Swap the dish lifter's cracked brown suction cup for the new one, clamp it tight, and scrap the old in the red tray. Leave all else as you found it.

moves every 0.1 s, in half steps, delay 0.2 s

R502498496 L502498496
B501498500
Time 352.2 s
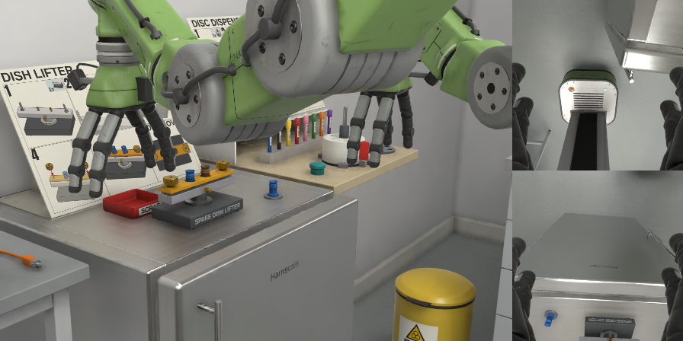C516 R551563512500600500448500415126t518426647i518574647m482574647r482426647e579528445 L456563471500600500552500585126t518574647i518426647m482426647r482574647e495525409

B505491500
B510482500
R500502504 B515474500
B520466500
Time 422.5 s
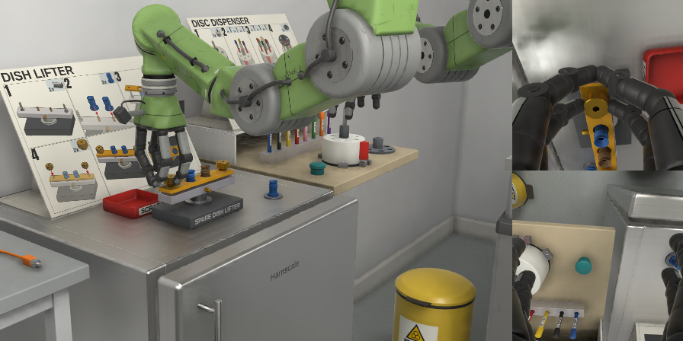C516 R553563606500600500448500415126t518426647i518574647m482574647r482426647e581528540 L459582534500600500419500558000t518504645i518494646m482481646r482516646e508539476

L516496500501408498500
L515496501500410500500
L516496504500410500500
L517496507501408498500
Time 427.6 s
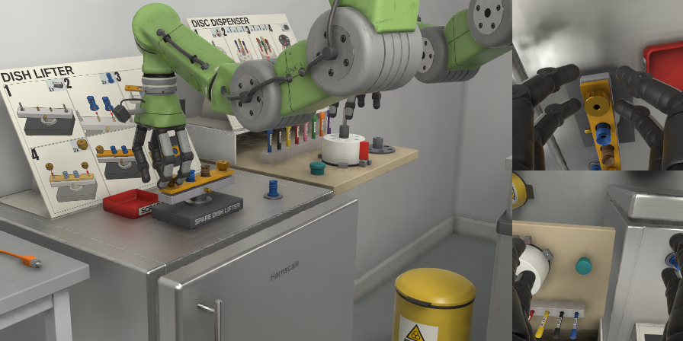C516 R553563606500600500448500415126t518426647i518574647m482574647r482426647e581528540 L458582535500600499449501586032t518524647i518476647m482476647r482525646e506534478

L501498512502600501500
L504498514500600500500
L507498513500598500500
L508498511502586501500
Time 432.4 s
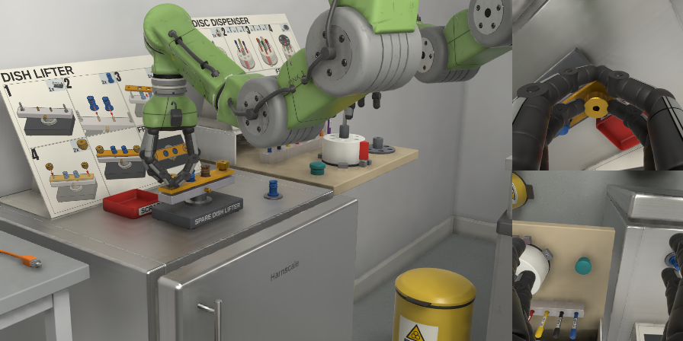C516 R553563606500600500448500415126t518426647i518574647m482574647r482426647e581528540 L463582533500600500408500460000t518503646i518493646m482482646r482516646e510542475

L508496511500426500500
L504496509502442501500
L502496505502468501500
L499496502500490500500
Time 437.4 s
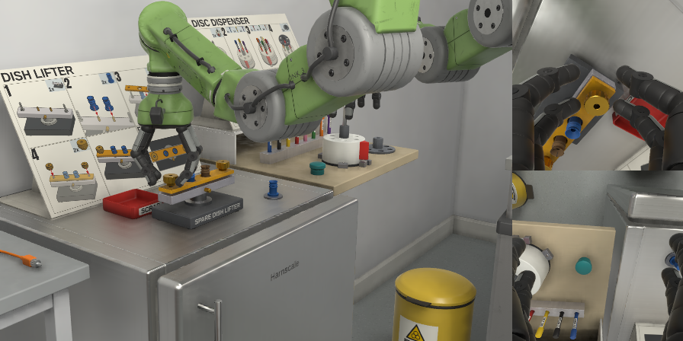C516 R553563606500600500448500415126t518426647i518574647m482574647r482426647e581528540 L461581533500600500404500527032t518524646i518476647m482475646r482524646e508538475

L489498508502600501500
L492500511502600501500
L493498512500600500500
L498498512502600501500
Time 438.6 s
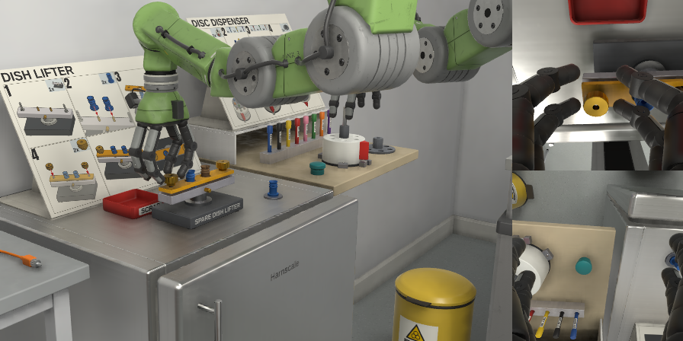C516 R553563606500600500448500415126t518426647i518574647m482574647r482426647e581528540 L459582541500600500572500570032t518524646i518476647m482475646r482524646e506529480

hold
hold
Lt500498500i500502500m500502500r500499500
Lt500496500i500505500m500505500r500496500
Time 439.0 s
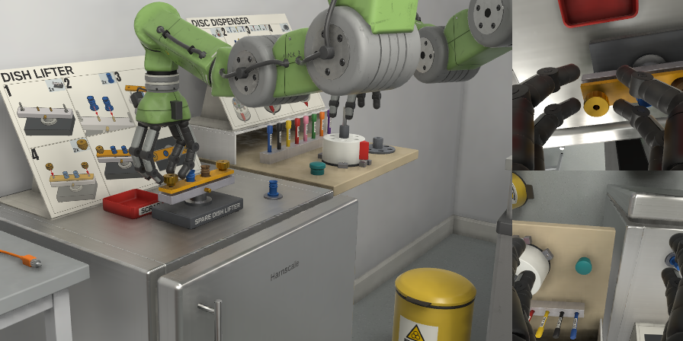C516 R553563606500600500448500415126t518426647i518574647m482574647r482426647e581528540 L459582541500600500573500568032t518524646i518476647m482475646r482524646e506528480

Lt500496500
Lt500496500i500505500m500505500r500496500
Lt500496500i500505500m500505500r500496500
Lt500496500i500505500m500499500r500496500
Lt500496500i500505500m500499500r500496500
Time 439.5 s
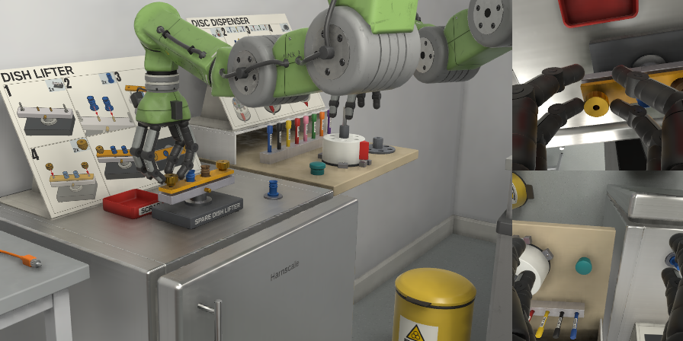C516 R553563606500600500448500415126t518426647i518574647m482574647r482426647e581528540 L459582541500600500573500568022t518519646i518481647m482480647r482520646e506528480

Lt500496500i500505500r500501500
Lt500496500i500505500
Lt500496500i500505500
Lt500496500i500505500
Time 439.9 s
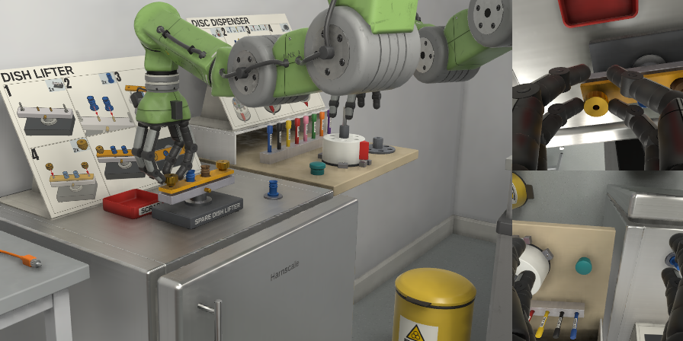C516 R553563606500600500448500415126t518426647i518574647m482574647r482426647e581528540 L459582541500600500573500568011t518514646i518487647m482479647r482519647e506528480

Lt500496500i500505500
Lt500496500i500505500
Lt500496500i500504500
Lt500496500
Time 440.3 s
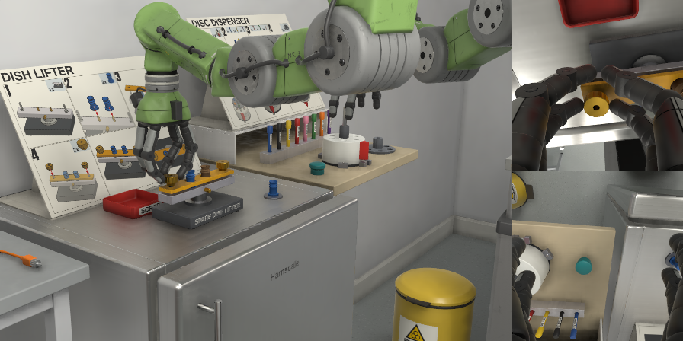C516 R553563606500600500448500415126t518426647i518574647m482574647r482426647e581528540 L459582541500600500573500568000t518509646i518493647m482479647r482520646e506528480

Lt500498499i500505498m500505499r500496499
Lt500492496i500514493m500514495r500487496
Lt500497500i500502499m500501500r500496500
Lt500496498i500507497m500506498r500496498
Lt500490495i500516492m500515495r500486495
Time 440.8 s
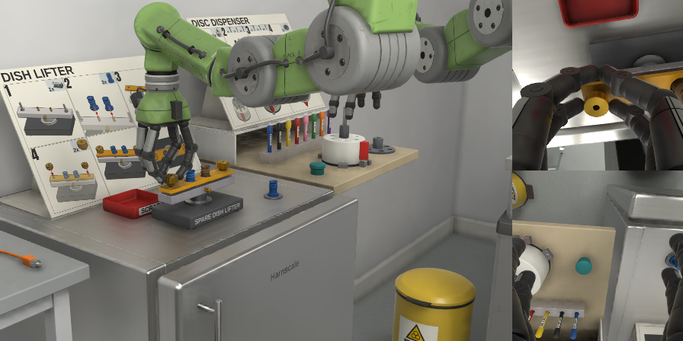C516 R553563606500600500448500415126t518426647i518574647m482574647r482426647e581528540 L459582541500600500573500568000t518507647i518494647m482480647r482518646e506528480

Lt500484490i500526485m500525489r500477489
Lt500483490i500527484m500526488r500475489
Lt500483491r500476489
hold
hold
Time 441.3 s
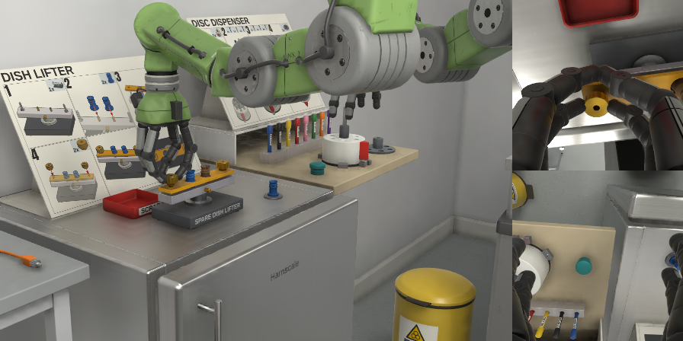C516 R553563606500600500448500415126t518426647i518574647m482574647r482426647e581528540 L459582541500600500573500568000t518505645i518495647m482482646r482517646e506529480

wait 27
L502498496500496500500
L498498495500476500500
L496498491500454500500
L495498488500432500500
L495498484500416500500
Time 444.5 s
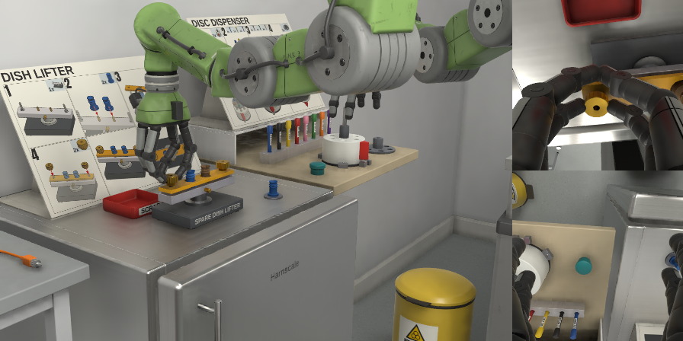C516 R553563606500600500448500415126t518426647i518574647m482574647r482426647e581528540 L458582540500600500564500576000t518505646i518495647m482482646r482517646e506529480

L498498483500410500500m500525489
L500498484500410500500
L502496483500410500500
L506496485500408500500
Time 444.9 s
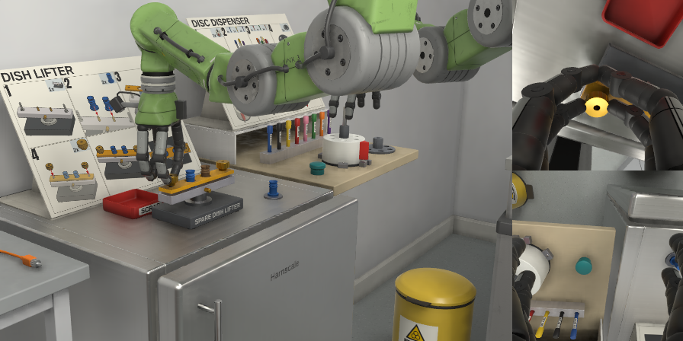C516 R553563606500600500448500415126t518426647i518574647m482574647r482426647e581528540 L457582538500600500508500600000t518505646i518495647m482482646r482517646e506532478

L508496486500408500500
L509496487500410500500
L511496488500410500500
L512494491501410498500
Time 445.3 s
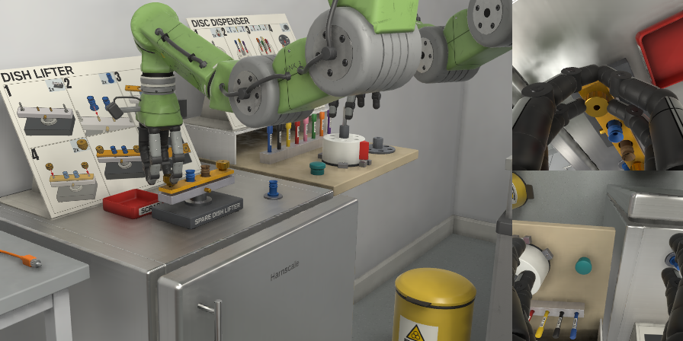C516 R553563606500600500448500415126t518426647i518574647m482574647r482426647e581528539 L458582535499600500443499582000t518505646i518495647m482482646r482517646e507536476

L514496491501408498500
L513494493500408500500
L514494496500410500500
L514494499501410498500
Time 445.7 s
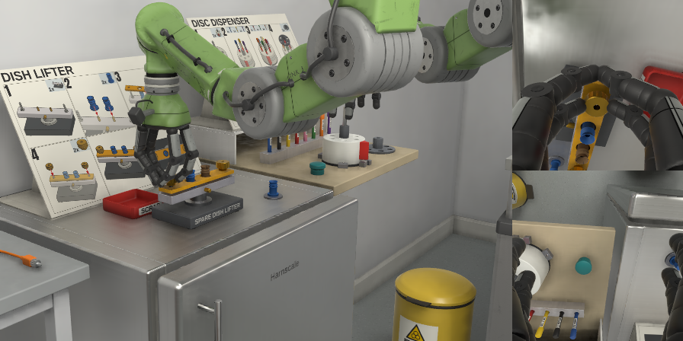C516 R553563606500600500448500415126t518426647i518574647m482574647r482426647e581528540 L461582533499600500402499519000t518505646i518495647m482482646r482517646e509539475

L515494501501410498500
L516494504500410500500
L515494506500410500500
L512494507500412500500
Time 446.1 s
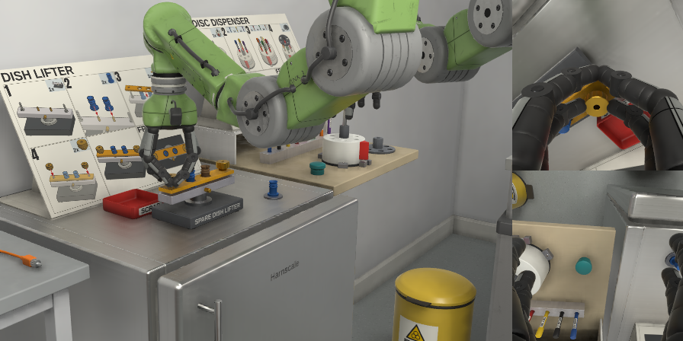C516 R553563606500600500448500415126t518426647i518574647m482574647r482426647e581528540 L464582533500600500408500461000t518505646i518495647m482482646r482517646e510542475

L510494507501424498500e500500504
L506496506503442499500
L504496502502468501500
hold
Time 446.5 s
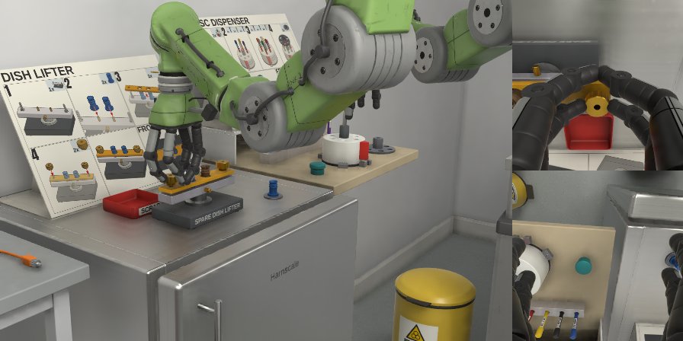C516 R553563606500600500448500415126t518426647i518574647m482574647r482426647e581528539 L466581535501600500446500416000t518505646i518495647m482482646r482518646e510543476

L501496498500498500500
hold
hold
L501498498
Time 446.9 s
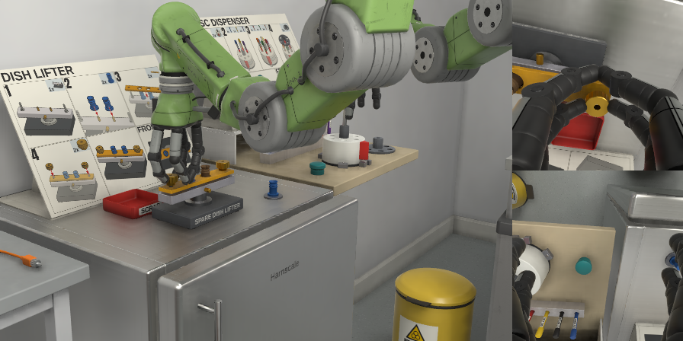C516 R553563606500600500448500415126t518426647i518574647m482574647r482426647e581528540 L466581535501600500455500411000t518505646i518495647m482482646r482517646e510543477

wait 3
Lt500485492i500524486m500523490r500477490
Lt500496497i500510493m500514495r500486495
Lt500511500i500491499m500500499r500500499
Lt500518501i500481500m500494501r500506501
Li500481501m500493500r500507500
Lm500494501r500506501
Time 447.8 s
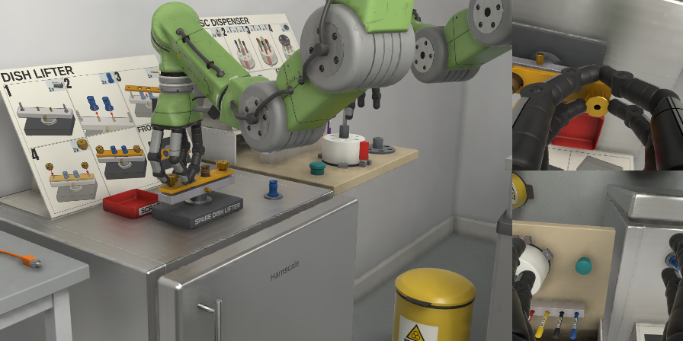C516 R553563606500600500448500415126t518426647i518574647m482574647r482426647e581528540 L466581535500600500455500411001t518511645i518493645m482481646r482519646e510543477

L502500496m500497500r500503500
hold
Lm500501500r500499500
hold
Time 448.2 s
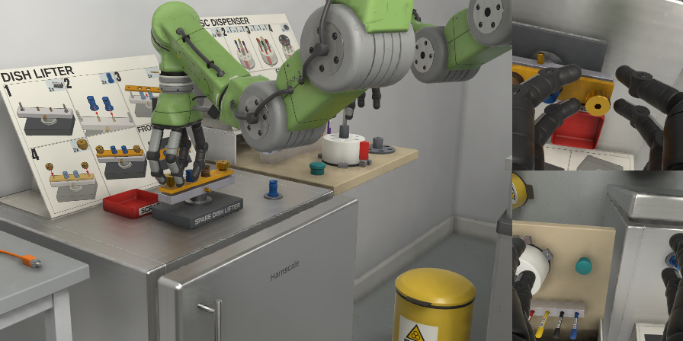C516 R553563606500600500448500415126t518426647i518574647m482574647r482426647e581528540 L466581535500600500455500411032t518524647i518476646m482475647r482525647e510543477

L500498496500510500500
L497498494500532500500
L494496490502558501500
L491496488502582501500
L489498487500596500500
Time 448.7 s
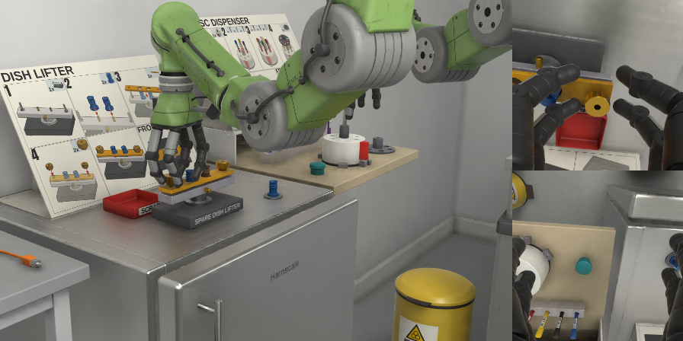C516 R553563606500600500448500415126t518426647i518574647m482574647r482426647e581528540 L465581535500600500441500420032t518524647i518476646m482476647r482524647e510543476

L487498491500600500500
L486500492500600500500
L485498494499600502500
L485498499499600502500
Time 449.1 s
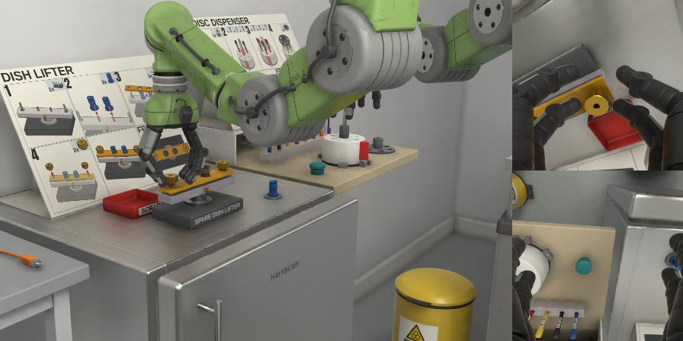C516 R553563606500600500448500415126t518426647i518574647m482574647r482426647e581528540 L463581533500600500402500478032t518524647i518476646m482476647r482524647e509540475

L487500502502600501500
L488500505502602501500
L490498506500602500500
L493498510500600500500
